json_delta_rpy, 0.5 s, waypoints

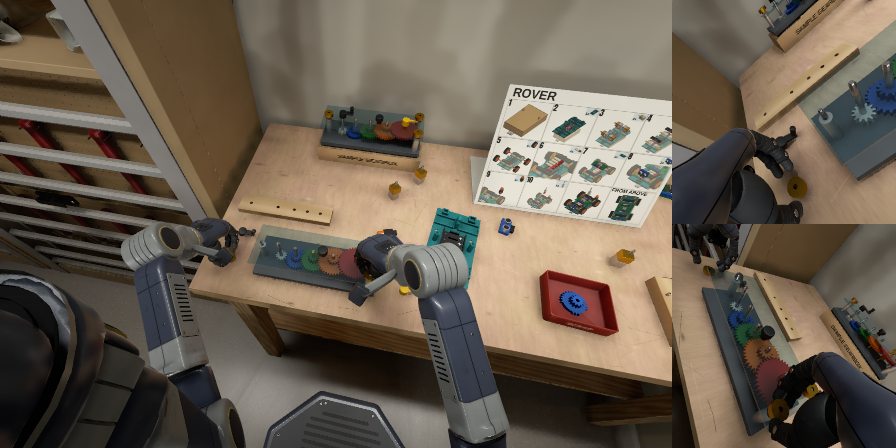R 403 5 84, 0 -1 -100, 79 62 -1, 17, tips 14 31 124, 24 63 125, 6 62 124, -10 42 57, -21 41 52. L 412 345 33, 0 0 -100, -100 1 0, 34, tips 15 -23 125, 24 -71 125, 6 -72 126, -10 -40 66, -21 -39 60. Base. Head 12 55. Camera 102 15 685, 56 12 -82, 21 -98 0

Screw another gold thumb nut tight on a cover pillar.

{"right": {"position": {"x": 1.1, "y": 0.8, "z": -0.3}, "rotation": {"roll": 0.6, "pitch": -0.3, "yaw": -47.4}, "grip": 0.02, "thumb": {"thumb_x": 3.5, "thumb_y": 19.3, "thumb_z": -6.7}, "index": {"index_x": -2.0, "index_y": -9.8, "index_z": -3.0}, "middle": {"middle_x": -0.1, "middle_y": -7.4, "middle_z": -3.0}, "ring": {"ring_x": 0.0, "ring_y": 0.8, "ring_z": -0.8}, "little": {"little_x": 0.4, "little_y": 0.0, "little_z": 0.1}}, "left": {"position": {"x": 0.1, "y": 0.2, "z": 0.0}, "thumb": {"thumb_x": 0.2, "thumb_y": -0.1, "thumb_z": 0.0}, "index": {"index_x": 0.0, "index_y": -0.1, "index_z": 0.0}, "middle": {"middle_x": 0.0, "middle_y": 0.2, "middle_z": 0.2}, "little": {"little_x": 0.1, "little_y": 0.0, "little_z": 0.0}}, "base": {"forward": 0.1, "left": 0.0, "turn_left": 0.0}, "head": {"pan": -0.1, "tilt": -0.1}}
